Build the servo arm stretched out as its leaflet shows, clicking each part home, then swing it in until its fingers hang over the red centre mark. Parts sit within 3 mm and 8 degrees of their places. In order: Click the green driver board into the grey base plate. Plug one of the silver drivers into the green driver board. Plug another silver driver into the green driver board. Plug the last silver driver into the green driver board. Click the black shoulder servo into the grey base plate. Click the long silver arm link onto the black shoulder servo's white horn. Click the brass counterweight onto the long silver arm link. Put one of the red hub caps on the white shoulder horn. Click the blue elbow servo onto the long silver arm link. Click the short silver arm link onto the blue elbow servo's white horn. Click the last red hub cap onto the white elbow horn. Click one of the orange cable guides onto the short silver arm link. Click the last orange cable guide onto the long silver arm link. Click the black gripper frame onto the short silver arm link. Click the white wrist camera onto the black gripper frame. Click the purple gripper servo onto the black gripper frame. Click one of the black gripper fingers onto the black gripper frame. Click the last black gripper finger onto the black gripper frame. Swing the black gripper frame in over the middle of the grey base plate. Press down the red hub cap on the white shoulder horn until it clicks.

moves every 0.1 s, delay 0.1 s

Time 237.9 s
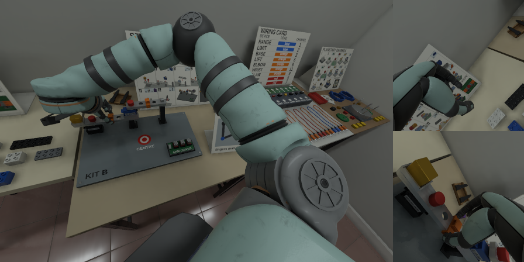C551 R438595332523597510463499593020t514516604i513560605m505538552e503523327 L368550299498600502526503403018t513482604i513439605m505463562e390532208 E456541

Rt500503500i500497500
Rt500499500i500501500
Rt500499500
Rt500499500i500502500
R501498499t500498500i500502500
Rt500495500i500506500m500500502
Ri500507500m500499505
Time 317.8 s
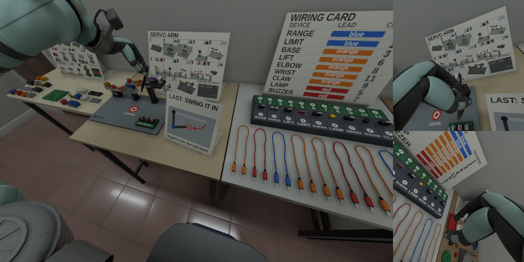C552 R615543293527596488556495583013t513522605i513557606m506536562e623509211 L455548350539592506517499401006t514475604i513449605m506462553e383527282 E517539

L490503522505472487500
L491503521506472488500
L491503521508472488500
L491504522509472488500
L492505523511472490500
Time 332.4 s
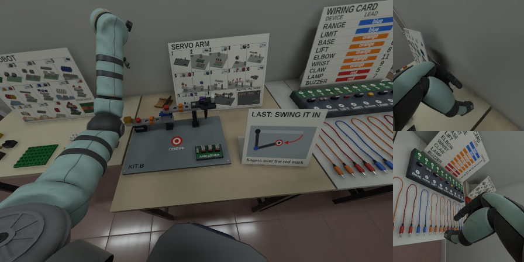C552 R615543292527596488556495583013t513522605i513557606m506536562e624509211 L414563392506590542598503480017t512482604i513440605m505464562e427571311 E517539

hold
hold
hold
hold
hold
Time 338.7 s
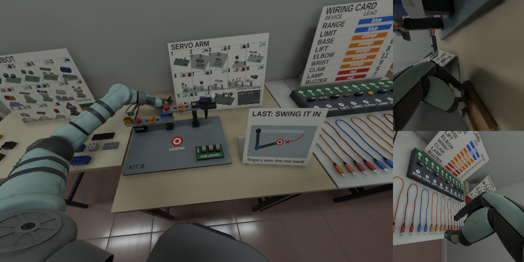C552 R615543293527596488556495583013t513522605i513557606m506536562e623509211 L449610381521571567404503528005t513473604i513447605m505464560e393574292 E517539

L500496498
L500494499m500500497
L500490499
L500488499
L500489499m500500497
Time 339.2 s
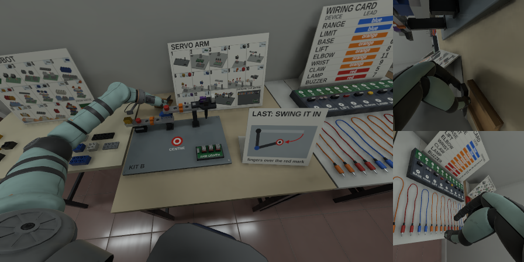C552 R615543293527596488556495583013t513522605i513557606m506536562e623509211 L449607381521571567404503528005t513473604i514447605m506464556e393573292 E517539

L500490499
hold
hold
Lm500499499
hold
L500495498
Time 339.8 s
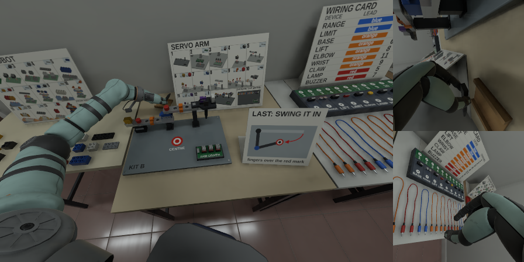C552 R615543293527596488556495583013t513522605i513557606m506536562e623509211 L449605381521571567404503528005t513473604i514447605m506463553e392571293 E517539

L501481497496499501500
L503465496490497503500
L507451490483495504500
L511442484478494505500
L515442478474493505500
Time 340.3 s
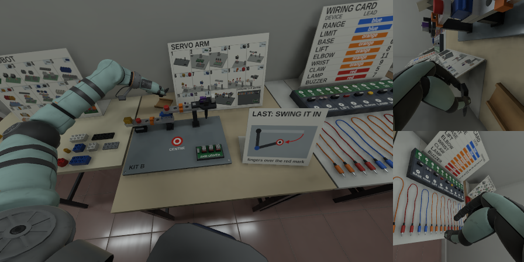C552 R615543293527596488556495583013t513522605i513557606m506536562e623509211 L451588378515583553402503522005t513473604i514447605m506463553e392561296 E517539

L520446472471492505500
L524452468470492504500
L528457467469492503500
L533462466468491502500
L537467467468491501500e527479514
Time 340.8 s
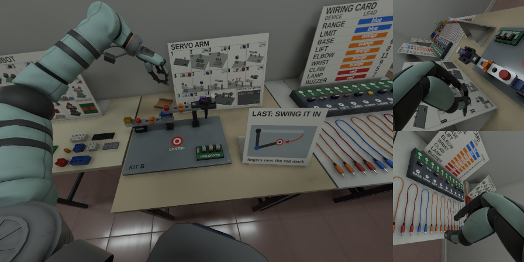C552 R615543293527596488556495583013t513522605i513557606m506536562e623509211 L464563361504600502400504504005t513473604i514447605m506463553e400542304 E517539

L543472470469492500500e532487516
L549477476470492499500e541508521
L553486491472493498500e556524524
L553497507474493497500e566524521
L542510515479494497500e561517513
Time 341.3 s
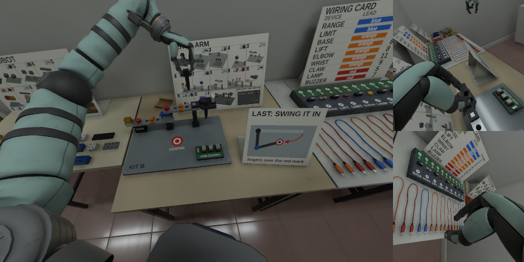C552 R615543293527596488556495583013t513522605i513557606m506536562e623509211 L490551350509586449401503487005t513473604i514447605m506463553e420540314 E517539

L526520517486496498500e549512506
L512521510493497499500e531512502
L503518503e514514500
L498510500500499499500
Lt502491497i500509497
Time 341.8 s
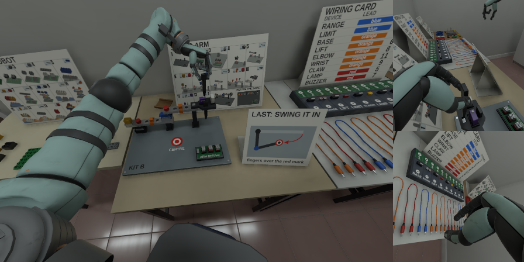C552 R615544292527596488556495583013t513522605i513557606m506536562e623509211 L500560356514574434402502480005t513473604i514447605m506463553e441548318 E517539

hold
hold
L499501499499500500500
L499504499498501499500
L499505498
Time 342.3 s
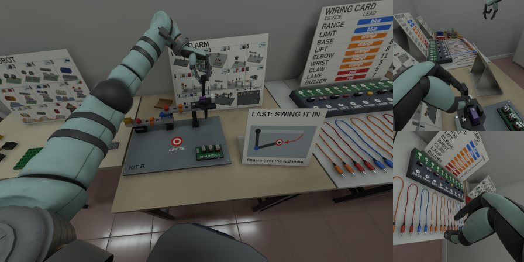C552 R615544293527596488556495583013t513522605i513557606m506536562e623509211 L500561356515573433402502480005t514473604i513447605m506463553e441549318 E517539

L499506498e505508500
L499507498e506509500
L499506498e505507499
L499502498
L499500498
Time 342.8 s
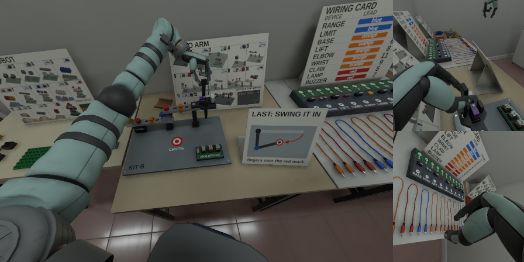C552 R615543292527596488556495583013t513522605i513557606m506536562e623509211 L500565356515573433402503481005t514473604i513447605m506463553e442553318 E517539

hold
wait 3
Lt500491498
hold
hold
L498502498501501498500
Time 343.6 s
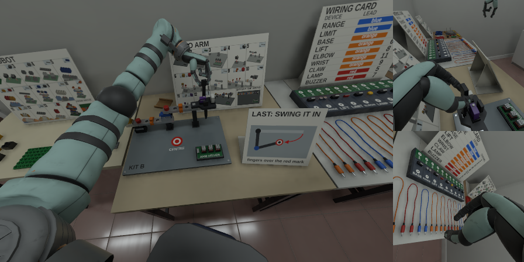C552 R615544292527596488556495583013t513522605i513557606m506536562e623509211 L500565356515573433402503481005t514473604i513447605m506463553e442553318 E517539

L498506498501502496500
L499508498500502497500
L499509498501501499500e507508499
L499508497504500500500
L499507497507500501500
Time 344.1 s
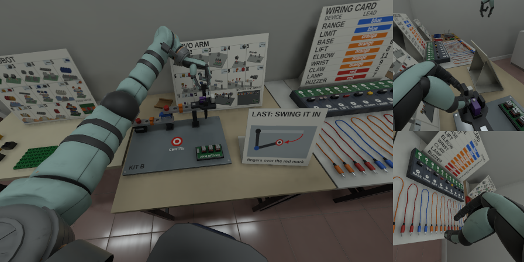C552 R615544293527596488556495583013t513522605i513557606m506536562e623509211 L500570356516574434402507483005t514473604i513447605m506463553e443557317 E517539

L499506497509500501500
L499507497510499501500
L499507498510499501500t499490497
L499507498509500501500
L499507497509500501500
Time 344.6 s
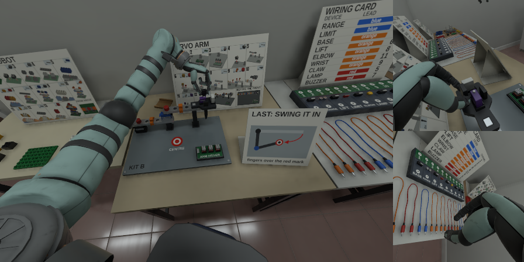C552 R615544293527596488556495583013t513522605i513557606m506536562e623509211 L500575356515584448402507484005t513473604i513447605m506463553e438563316 E517539

L500507497509500501500
L499507498507500500500
L499507499504500500500
L499504499502500500500
hold
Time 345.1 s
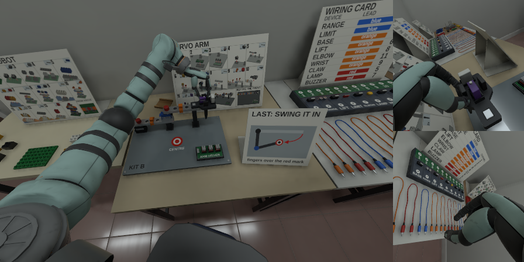C552 R615544293527596488556495583013t513522605i513557606m506536562e623509211 L500580355513590459401508485005t512473604i513447605m506463553e435568314 E517539

hold
Lt501493498i501507498
Lt500498499i500502499
Lt500501500i500499500
Lt500501500i500499500
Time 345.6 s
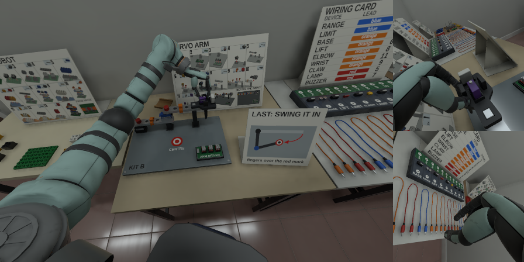C552 R615544293527596488556495583013t513522605i513557606m506536562e623509211 L500580355513590459401508485006t512473604i513446605m506463553e435569314 E517539

Lt500502500i500499500
Lt500503500i500498500
Lt500502500
Lt500502500m500500501
Lt500502500m500501505
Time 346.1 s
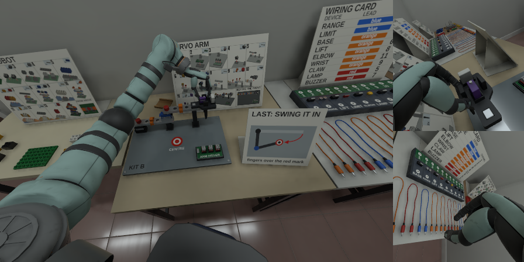C552 R615544293527596488556495583013t513522605i513557606m506536562e623509211 L500580355513590459401508485010t512476604i513443605m506463553e435569314 E517539

L500497499m500502506
L500495498t500502500m500501506
L499494498m500500502
L499494499t501501500m500500502
L499495499m500500502
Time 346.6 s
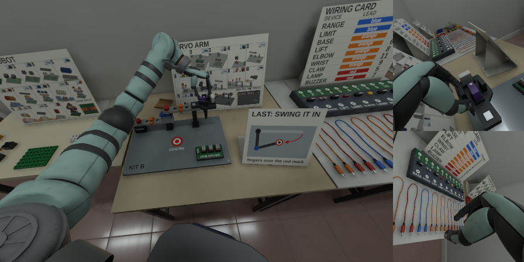C552 R615544293527596488556495583013t513522605i513557606m506536562e623509211 L500578355513590459401508485012t512479604i513443605m506464559e435568314 E517539

Lm500499503
Lm500499502
Lt500498500i500501500
Lt500496500i500504500
hold
Lt500497500i500504500
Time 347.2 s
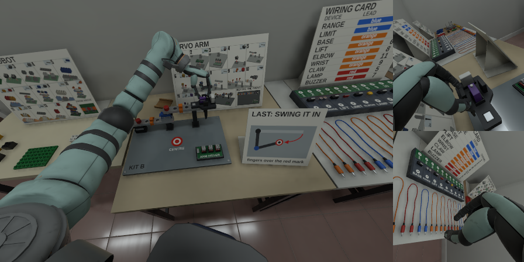C552 R615544293527596488556495583013t513522605i513557606m506536562e623509211 L500578355513590459401508485009t513476604i513445605m506464562e435568315 E517539

Lt500497500i501504500
Lt500497500i500499500
Lt500499500i500502500
Lt500496499i501506498m500500499
Lt501492498i502511497m500500497
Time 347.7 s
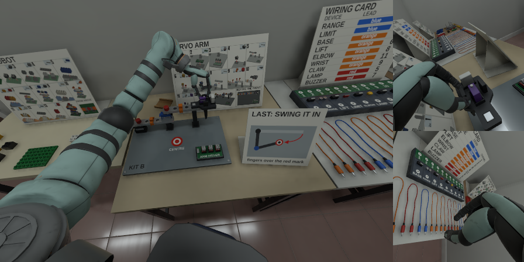C552 R615544293527596488556495583013t513522605i513557606m506536562e623509211 L500578355513590459401508485007t513474604i513446606m506463562e435568315 E517539

Lt501491497i502511497
Lt500490497m500500497
L499500499m500500497
L499502499
L499503498m500500497
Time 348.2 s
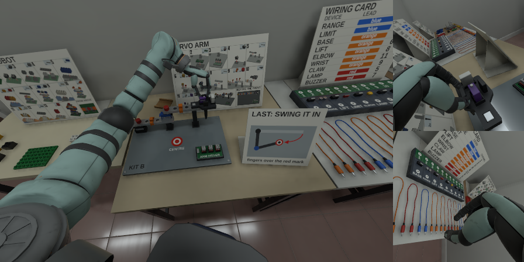C552 R615544293527596488556495583013t513522605i513557606m506536562e623509211 L500578355513590459401508485005t513473604i514448605m506463558e435568315 E517539

L499503499
L499502499
Lt501491498m500500498
L499500499
L499498499
L499496498m500499499
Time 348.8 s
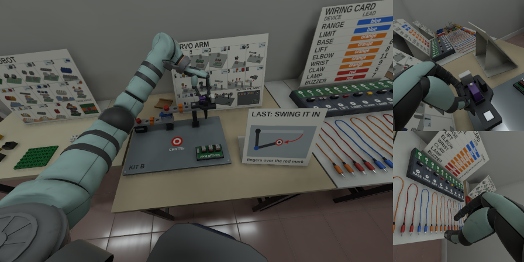C552 R615544293527596488556495583013t513522605i513557606m506536562e623509211 L500578356514590459401508485005t513473604i514447605m506463554e435568315 E517539

L499495498
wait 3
Lt501495499i500505499
Lt501500500i500501500
Lt500501500i500499500
Lt500502500i500499500
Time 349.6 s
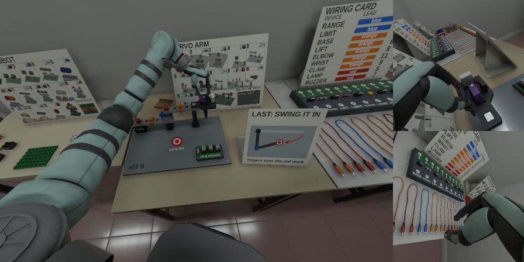C552 R615544293527596488556495583013t513522605i513557606m506536562e623509211 L500577355513590459401508485007t513474605i513447606m506462553e435567314 E517539

Lt500502500i500498500
Lt500503500i500498500
Lt500506500i500495500m500501503
Lm500501506
Lm500501506
Lm499500505
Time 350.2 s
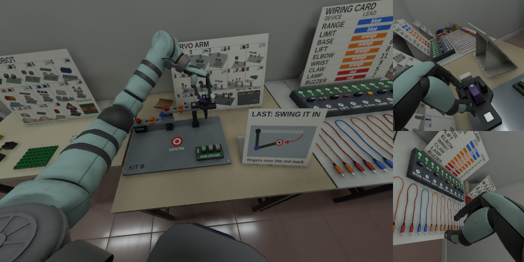C552 R615544293527596488556495583013t513522605i513557606m506536562e623509211 L500577355513590459401508485015t513480605i513441606m506463556e435567315 E517539

Lm499500504
hold
L499492498501497500500
L499479498502493500500
L499471497504485501500i499500499
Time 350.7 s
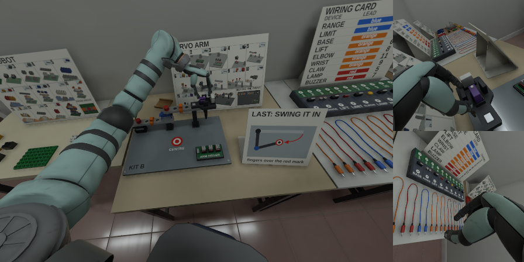C552 R615544293527596488556495583013t513522605i513557606m506536562e623509211 L500576355514591460402508483017t513481605i513440606m505464562e434567314 E517539

L500468495506476503500e483496498
L500469494507471504500e482494498
L501472495507469505500e484488500
L502475495506469505500
L504475494505470506500
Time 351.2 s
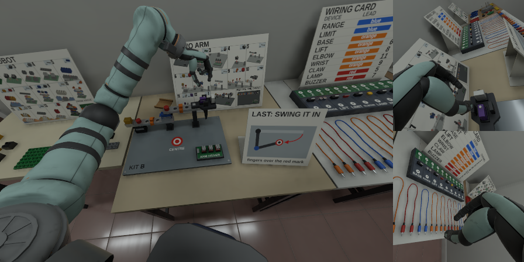C552 R615544293527596488556495583013t513522605i513557606m506536562e623509211 L501561354521595479419506442017t513481605i513440605m505464562e425562314 E517539

L505484492505469507500
L505499491504469508500
L505512492503469508500e510484503
L504519494502469508500e516487504
L503523496500471508500
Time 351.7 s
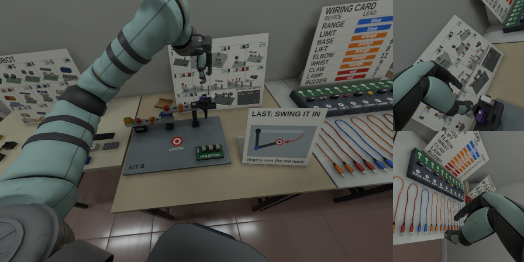C552 R615544293527596488556495583013t513522605i513557606m506536562e623509211 L503558351514599499465504406017t513481605i513440605m505464562e424549316 E517539

L503524497499473507500
L502520497500477506500
L500516497500484505500
L500509498500490502500
L499503499
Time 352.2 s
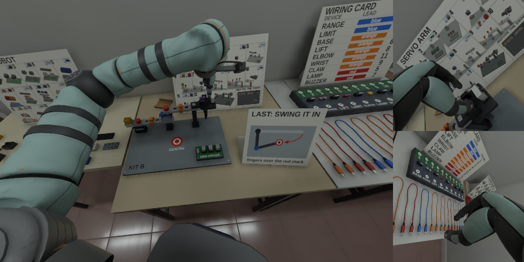C552 R615544293527596488556495583013t513522605i513557606m506536562e623509211 L504570350500600502510502401017t513481605i513440605m505464562e433542317 E517539

hold
hold
hold
Lt500501500i500499501m500500501
Lt500507501i501491502m500500508
Lt500517501i502482501m499488529
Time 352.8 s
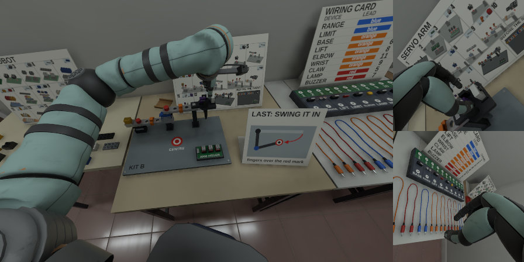C552 R615544293527596488556495583013t513522605i513557606m506536562e623509211 L504571350500600502514502401018t513482605i513438606m505464563e434542317 E517539

Lt500524499i502480499m498469539
Lt500522498i502481497m499451532
Li504488498m500463514
Lm500475502
Lm500489499
